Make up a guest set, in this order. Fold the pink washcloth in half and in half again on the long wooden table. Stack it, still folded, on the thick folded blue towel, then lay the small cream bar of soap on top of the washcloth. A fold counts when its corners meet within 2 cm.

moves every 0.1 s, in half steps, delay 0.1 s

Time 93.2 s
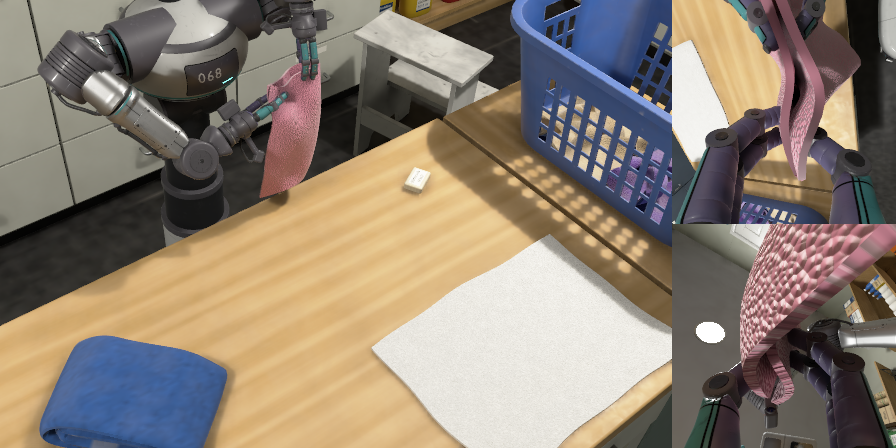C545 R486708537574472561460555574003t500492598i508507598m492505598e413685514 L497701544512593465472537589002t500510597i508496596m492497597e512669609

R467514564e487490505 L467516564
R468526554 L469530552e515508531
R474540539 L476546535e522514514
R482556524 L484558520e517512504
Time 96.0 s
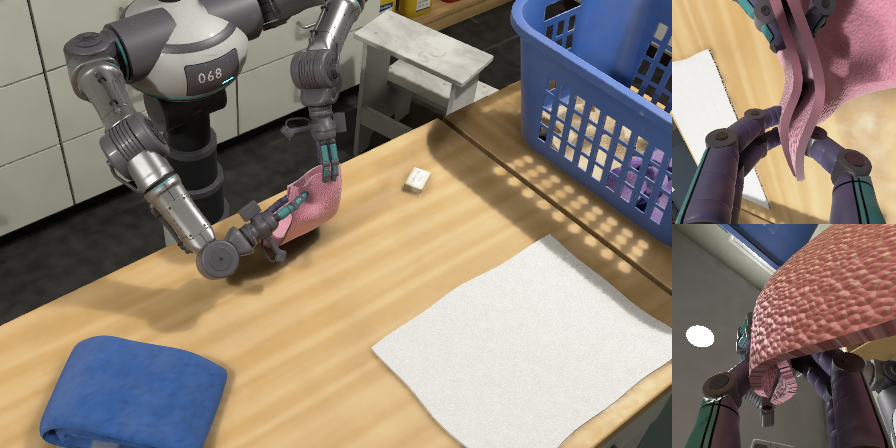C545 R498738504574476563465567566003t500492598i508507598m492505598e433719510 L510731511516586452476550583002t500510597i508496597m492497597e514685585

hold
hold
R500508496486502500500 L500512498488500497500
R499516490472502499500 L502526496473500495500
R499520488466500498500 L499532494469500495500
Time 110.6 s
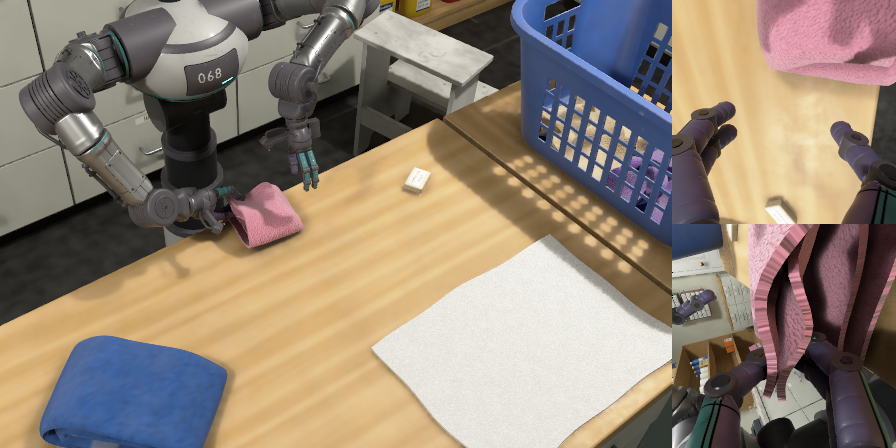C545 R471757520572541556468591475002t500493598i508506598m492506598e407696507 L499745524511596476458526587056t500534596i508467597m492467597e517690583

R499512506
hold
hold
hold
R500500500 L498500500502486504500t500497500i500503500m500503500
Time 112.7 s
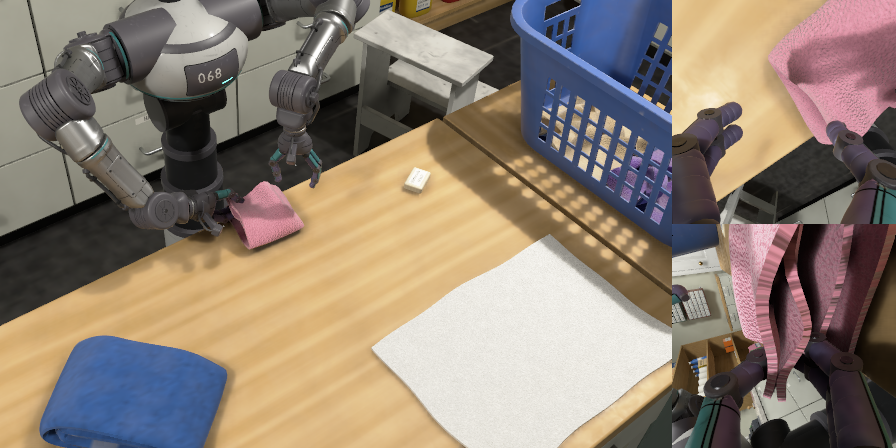C545 R471760521572541556468591475002t500493598i508506598m492506598e407698507 L496746523504600492400504505049t500531596i508470597m492470597e511690578

L492502497505464506500
L492504497504462504500e493506491
L490504497504462504500
L487506495504464504500
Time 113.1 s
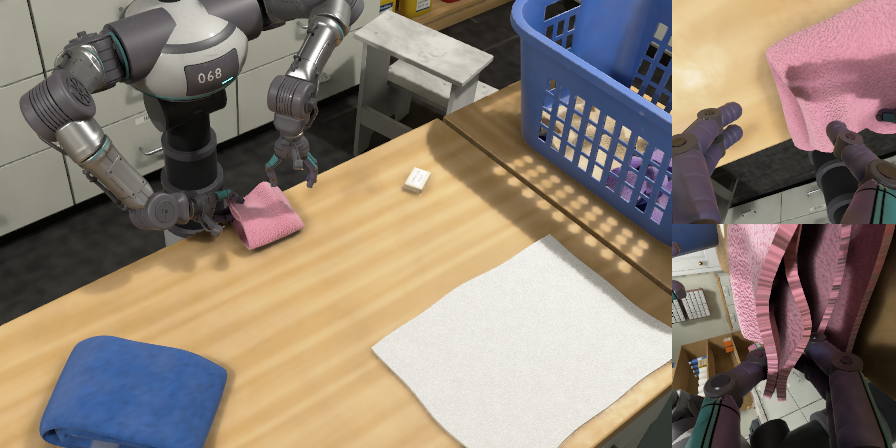C545 R471760521572541556468591475002t500493598i508506598m492506598e407698507 L494747522502600497403501478049t500531596i508470597m492470597e509691576

R498500502 L485510494504464504500
L477520490504468504500
R500500500 L468530487502474502500
L471540489502484500500
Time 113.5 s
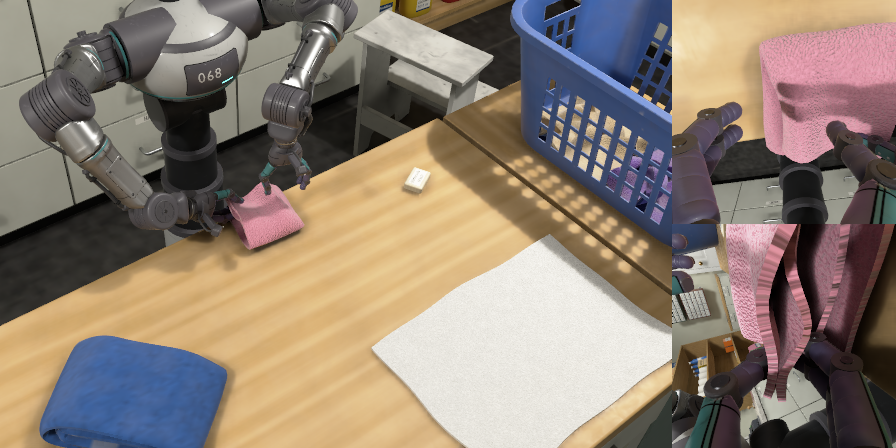C545 R471760521572541556468591475002t500493598i508506598m492506598e407698507 L489751520500600500410500456049t500531596i508470597m492470597e505693572

L479544492
R500502502 L489542495
L496538498
L498532500
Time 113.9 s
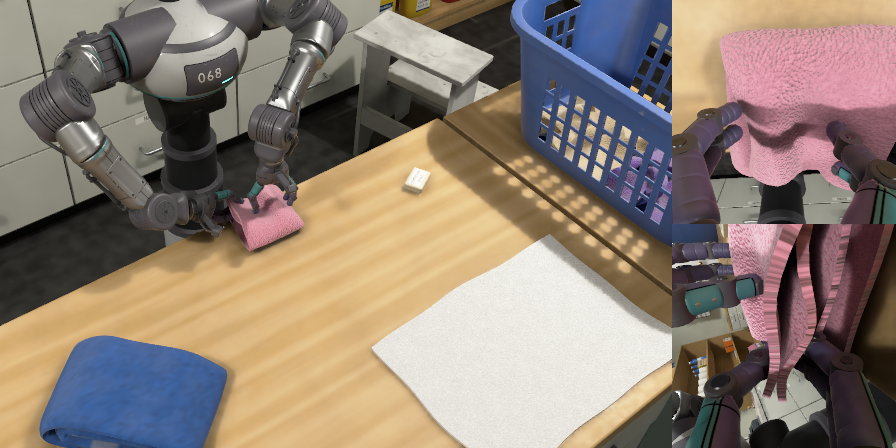C545 R471760521572541556467591475002t500493598i508507598m492506598e407699507 L486759519500600500412500453049t500531596i508470597m492470597e502698569

L500524502e506518497
R500498500 L500516502
L502510500500500500500
Lt500499500i500499500
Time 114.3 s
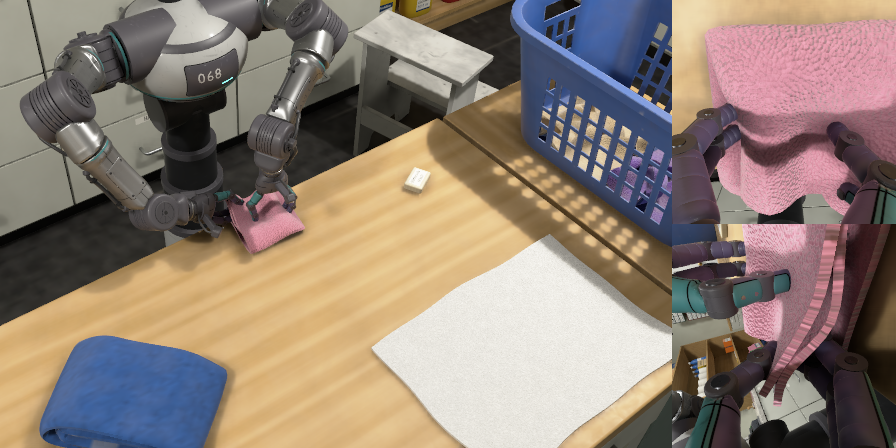C545 R471761521572541556467591475004t500494597i508511599m492506598e407699507 L486762519500600500412500453050t500532596i508470597m492470597e503700568

hold
hold
R500496500
R500494500t500517489i500481491m500486492 Li500499500
R500494500t500504496i500493496m500498497 Lt500499501
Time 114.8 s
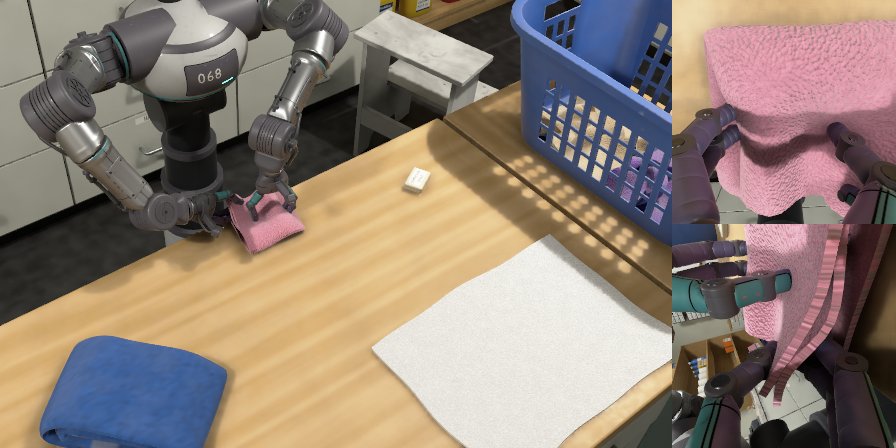C545 R471760521572541556467591475004t500494597i508512599m492506598e407698507 L486762519499600499412499453050t500531595i508470597m492470597e503700568

R500494500t500492498i500503497m500508498
R500494500t500489499i500504497m500510499
R500494500t500489500m500510500
R500494500i500501498m500506500
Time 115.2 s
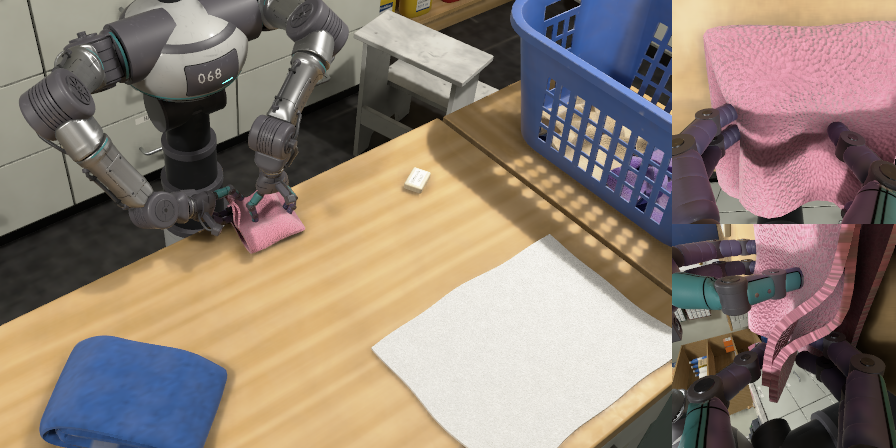C545 R471759521572541556468591475023t500483596i508518597m492516597e407698507 L486763519499600499412499453050t500532596i508470597m492470597e503700568

R498496498t500498500m500502500 Lt500498501
R489498493t500501500i500499499
R481500488i500498499
R478500486
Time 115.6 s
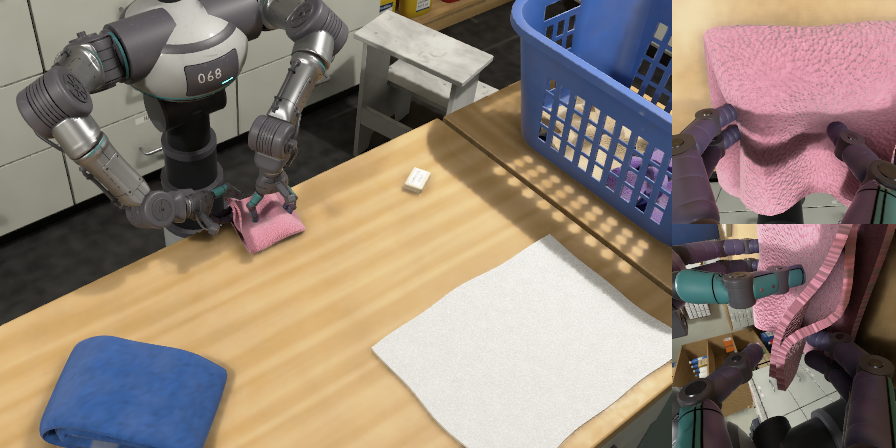C545 R468759520572541556468591475024t500483596i508518596m492517597e405697507 L486763519500600500412499453050t500531596i508470597m492470597e503700568

R478500486i500499501
R479498490500502500500
R479500494500504500500
R478500498498512502500
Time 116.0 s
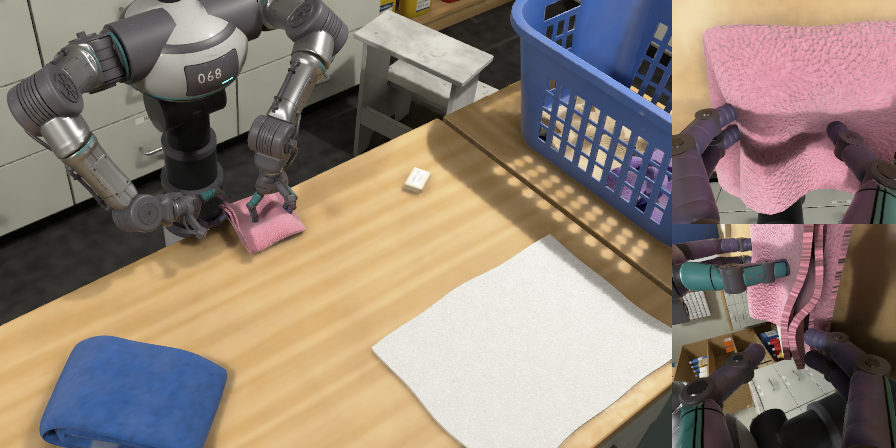C545 R464758517573541555467591475023t500483596i508517597m492517597e402697508 L486763519500600500412499453050t500531596i508470597m492470597e503700568

R474500505498522502500
R473498511498528502500
R475500515498532502500
R480500516500534500500
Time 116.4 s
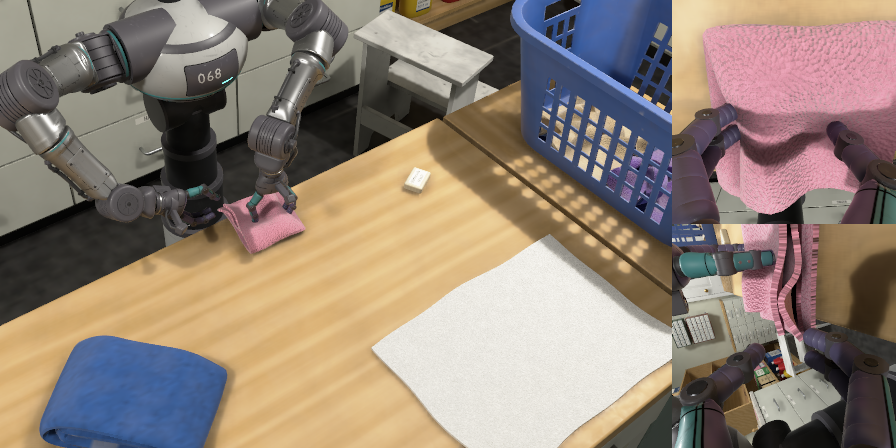C545 R458758519582543539462590481023t500483596i508517597m492517597e389697510 L486763519500600500412499453050t500531596i508470597m492470597e503700568

R480500518500536496500
R482500520501534494500 Lt500498500
R484500522503532492500
R484502520503532492500
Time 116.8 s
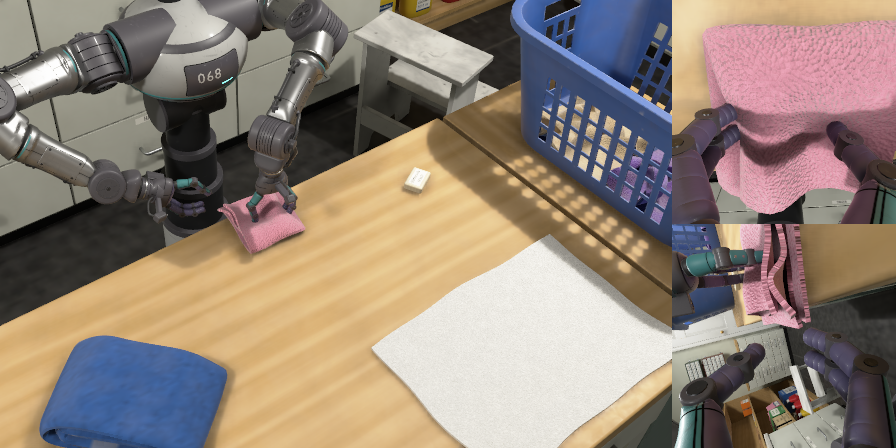C545 R455758523591539517462592492023t500483596i508517597m492517597e370711516 L486763519500600500412499453050t500531596i508470597m492470597e503700568

R484502516503530490500
R491502509501520494500
Li500499501
hold
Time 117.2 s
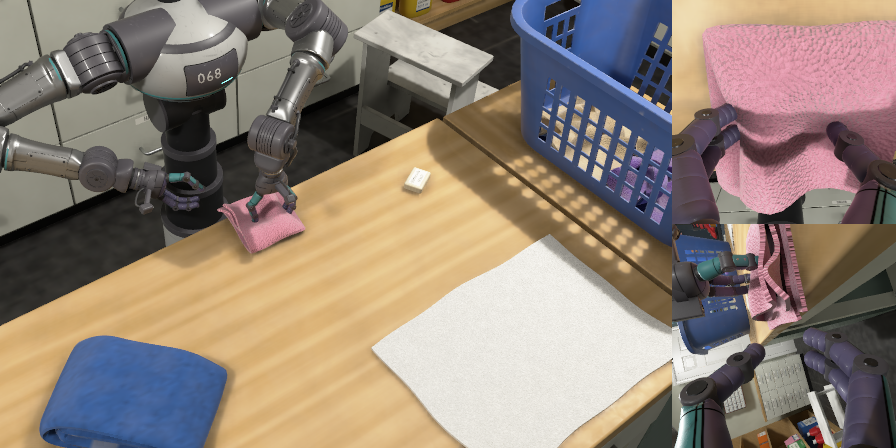C545 R453759525594534504466594498023t500483596i508517597m492517597e360727525 L486763519500600500412499453050t500531596i508470597m492470597e503700568

Lt500497501
R500500500498498498500t500498500i500502500m500501500 L500504502
R498498502488494497500t500494500i500505500m500505500 Lt500497500
R496498502473488495500t500491500i500508500m500508500 L498506504i500499500
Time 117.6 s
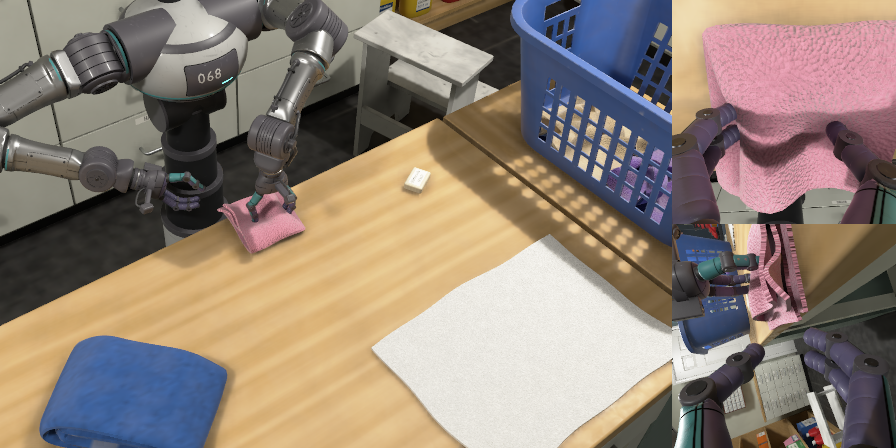C545 R453759525594534505467594494026t500481596i508518597m492518597e360726525 L486762519500600499412499453050t500531596i508470597m492470597e503700568

R496500502465486494500t500489500i500510500m500511500 L499506506
R496500502465486494500t500489500i500511500m500512500 L499504506
R494500501465486492500t500489500i500512500m500512500 L497504506
R494500501465486492500t500489500i500512500m500512500 L497504508
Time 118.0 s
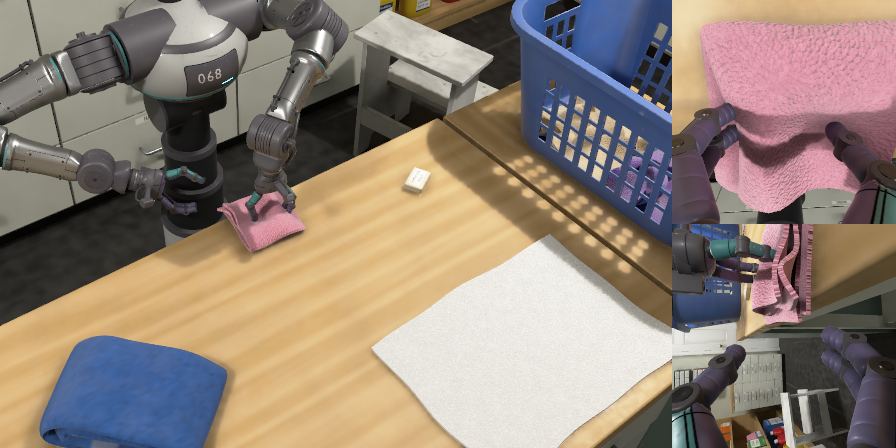C545 R452759525595530506473591467052t500468596i508531597m492531597e359725525 L485763520500600499412499453049t500530596i508469597m492470597e503699569

R494500503465488492500t500490500i500511500m500510500 L497504506t500499501
R494500503463488494500 L497504506i500501500
R496500500463488494500 L497504506
R496500502465488492500 L497504506
